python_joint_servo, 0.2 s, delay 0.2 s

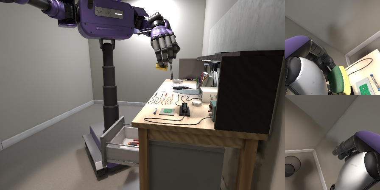R joints 87 44 -64 102 -119 91 -129, 832 -312 939, 0 0 -100, 100 0 0, 168, tips 26 -18 216, 37 182 218, 7 183 219, -22 184 213, -49 181 180. L joints 50 20 -52 103 26 -79 20, 815 66 652, 19 11 -97, -82 56 -10, 75, tips 26 -30 218, 37 -131 220, 7 -131 219, -21 -125 213, -48 -128 191. Torso joints 631. Camera 1567 -518 674, -84 50 -23, 51 86 -1
right.servo_j([1.520, 0.765, -1.116, 1.780, -2.071, 1.597, -2.252])
right.gripper.move(0.168)
right.move_thumb(0.026, -0.018, 0.216)
right.move_index(0.037, 0.182, 0.218)
right.move_middle(0.007, 0.183, 0.219)
right.move_ring(-0.022, 0.184, 0.213)
right.move_little(-0.049, 0.181, 0.180)
left.servo_j([0.864, 0.355, -0.908, 1.798, 0.457, -1.381, 0.346])
left.gripper.move(0.075)
left.move_thumb(0.026, -0.030, 0.218)
left.move_index(0.037, -0.131, 0.220)
left.move_middle(0.007, -0.131, 0.219)
left.move_ring(-0.021, -0.125, 0.213)
left.move_little(-0.048, -0.128, 0.191)
torso.move(0.631)

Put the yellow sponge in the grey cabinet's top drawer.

right.servo_j([1.519, 0.766, -1.116, 1.781, -2.071, 1.595, -2.251])
left.servo_j([0.743, 0.264, -0.964, 1.829, 0.264, -1.432, 0.550])
left.gripper.move(0.060)
left.move_thumb(0.027, -0.033, 0.218)
left.move_index(0.037, -0.129, 0.219)
left.move_middle(0.007, -0.129, 0.219)
left.move_ring(-0.022, -0.126, 0.213)
left.move_little(-0.048, -0.129, 0.191)
